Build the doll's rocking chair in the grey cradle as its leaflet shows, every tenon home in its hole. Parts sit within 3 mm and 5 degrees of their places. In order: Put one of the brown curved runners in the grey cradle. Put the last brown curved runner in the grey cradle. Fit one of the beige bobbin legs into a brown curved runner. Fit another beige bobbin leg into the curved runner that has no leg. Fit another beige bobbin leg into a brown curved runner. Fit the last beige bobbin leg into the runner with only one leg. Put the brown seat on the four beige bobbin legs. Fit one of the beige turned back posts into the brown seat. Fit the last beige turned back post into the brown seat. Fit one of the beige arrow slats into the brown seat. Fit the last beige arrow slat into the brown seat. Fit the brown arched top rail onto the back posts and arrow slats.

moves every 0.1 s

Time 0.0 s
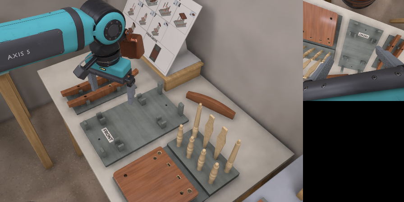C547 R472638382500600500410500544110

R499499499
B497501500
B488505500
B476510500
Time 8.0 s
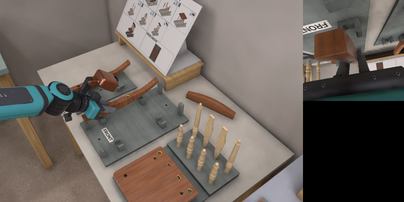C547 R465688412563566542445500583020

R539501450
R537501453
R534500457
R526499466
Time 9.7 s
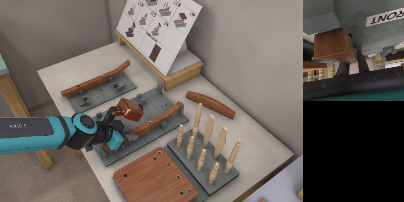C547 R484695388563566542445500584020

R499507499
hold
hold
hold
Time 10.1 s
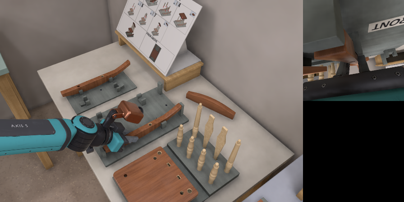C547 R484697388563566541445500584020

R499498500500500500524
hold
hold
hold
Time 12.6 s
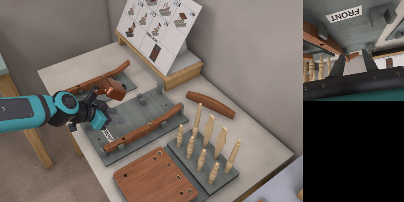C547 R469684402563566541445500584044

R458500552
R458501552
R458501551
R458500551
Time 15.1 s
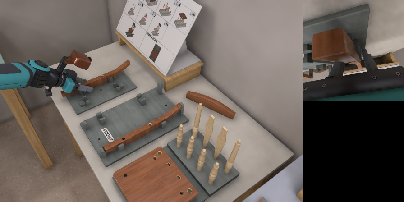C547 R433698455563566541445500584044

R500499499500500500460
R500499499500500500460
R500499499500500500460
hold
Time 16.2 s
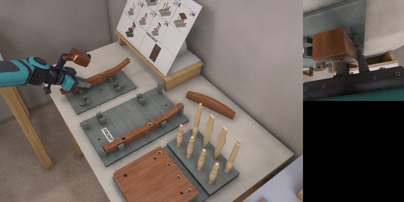C547 R433694455563566541445500584020

R511467486
R522477474
R531489464
R537499457
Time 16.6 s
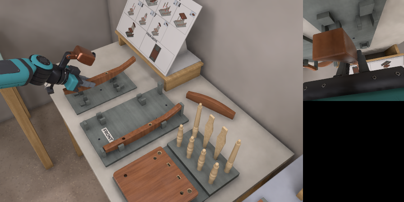C547 R442687445563566542445500584020

R538501455500500499500
R538501454
R538502455
R536502457
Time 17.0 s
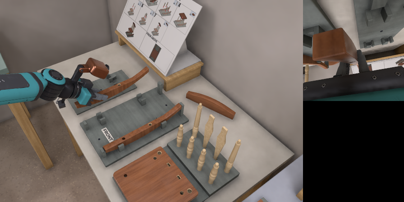C547 R456688428563565542445500583020

R532502462
R524500470
R517499479
R509499489
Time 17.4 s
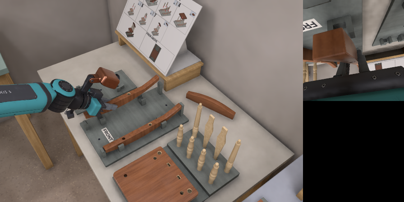C547 R465689418563565542445500584020

R503499495
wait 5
R499498500
hold
R498498500
hold
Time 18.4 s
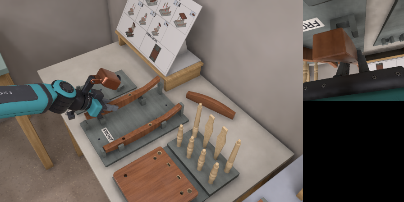C547 R465689418563565541445500584020

hold
hold
R500504500
R500510499500500501500
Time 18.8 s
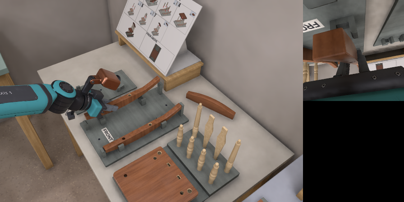C547 R465690418563565541445500584020

R500515499
R500515499
R500513500
R500511500
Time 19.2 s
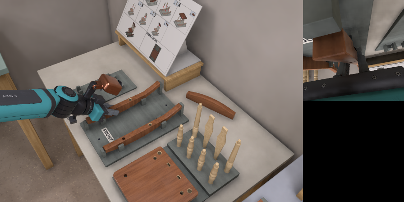C547 R465696418563566541445500584020

R499507500
hold
hold
hold
R499499499500500500520
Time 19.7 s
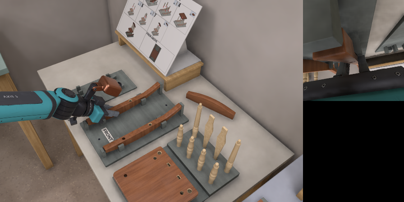C547 R465697418563566541445500584020

hold
R499498499
hold
hold
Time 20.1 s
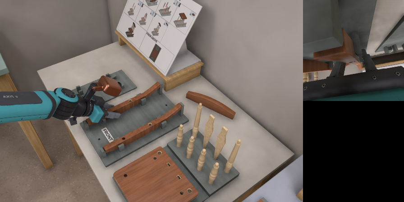C547 R465697418563566541445500584040

hold
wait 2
R498491499
R497481497
R496468494
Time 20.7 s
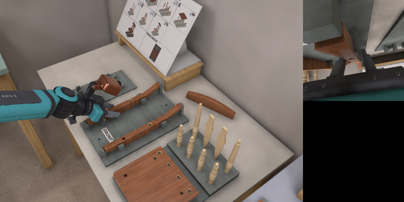C547 R465695417563566541445500584040

R500462490
R515469480500502500500
R532482471500504500500
R544494464500505500500
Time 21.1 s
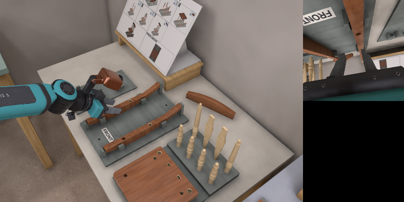C547 R470684411564566540447500585040

R548499462500505499500
R549501461500505499500
R549501461500505499500
R549500462500506499500
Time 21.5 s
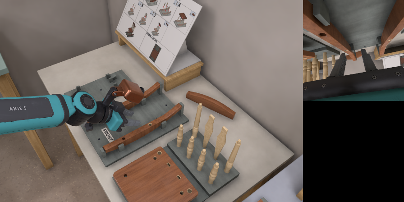C547 R488685397566566536452500588040

R549500462500506499500
R549501462500506499500
R549501463500505499500
R548501471500504499500
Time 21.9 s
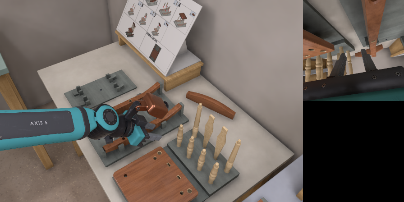C547 R506686383569565532459500591040

R547502482500503499500
R542505495
R537504506500501499500
R529503510
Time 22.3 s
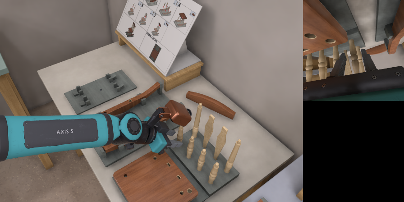C547 R523688379570565530461500592040

R522502509
R512500505
hold
hold
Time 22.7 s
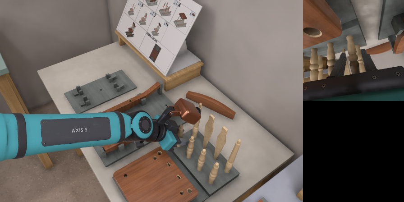C547 R529689382570565530461500592040

hold
hold
R499498500500500500460
hold
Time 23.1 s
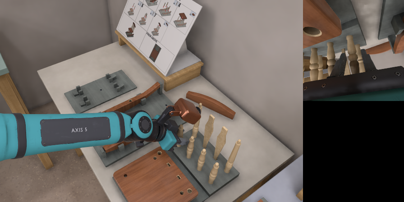C547 R529689382570564530461500592028

hold
hold
R499498499
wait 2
R499489500
